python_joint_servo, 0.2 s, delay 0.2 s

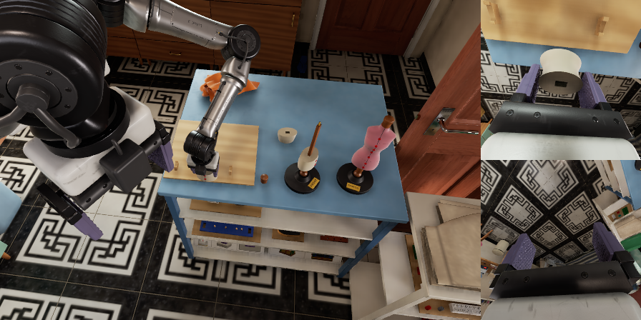R joints 114 20 -80 63 103 -115 48, 587 -136 729, 0 0 -100, 0 100 0, 94. L joints 61 42 -110 112 57 -73 17, 344 208 127, -10 14 -99, 89 45 -2, 63. Torso joints 588. Base. Camera 792 -199 1029, -34 46 -82, 80 60 1
right.servo_j([1.981, 0.347, -1.400, 1.102, 1.798, -2.013, 0.840])
right.gripper.move(0.094)
left.servo_j([1.072, 0.735, -1.919, 1.947, 0.994, -1.282, 0.302])
left.gripper.move(0.063)
torso.move(0.588)
base.move(0.000, 0.000, 0.000)

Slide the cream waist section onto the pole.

left.servo_j([1.149, 0.859, -1.828, 1.975, 1.123, -1.301, 0.330])
left.gripper.move(0.058)
